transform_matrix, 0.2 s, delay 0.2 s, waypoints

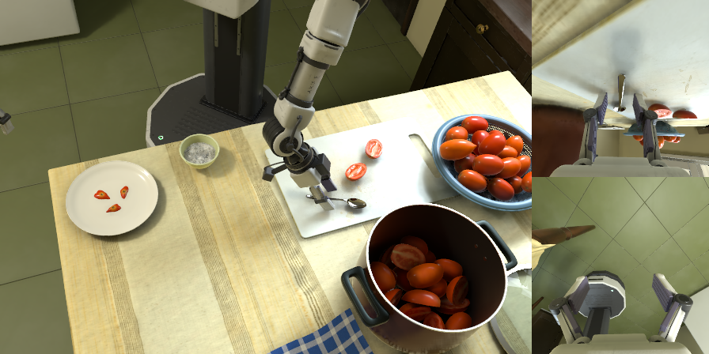R 679 -248 27, 0 0 -100, 0 -100 0, 96. L 488 549 28, -16 55 -82, -96 -27 0, 42. Camera 1168 637 1001, -55 -20 -81, -43 90 7
right matrix: 1.000 0.000 -0.002 0.679 0.000 -1.000 -0.001 -0.248 -0.002 0.001 -1.000 0.027; gripper: 0.096
left matrix: 0.220 -0.963 -0.156 0.488 -0.789 -0.270 0.553 0.549 -0.574 0.001 -0.819 0.028; gripper: 0.042

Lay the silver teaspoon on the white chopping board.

right matrix: 1.000 0.000 -0.001 0.679 0.000 -1.000 0.000 -0.248 -0.001 0.000 -1.000 0.027
left matrix: 0.221 -0.963 -0.155 0.491 -0.788 -0.270 0.553 0.538 -0.574 0.000 -0.819 0.070; gripper: 0.090
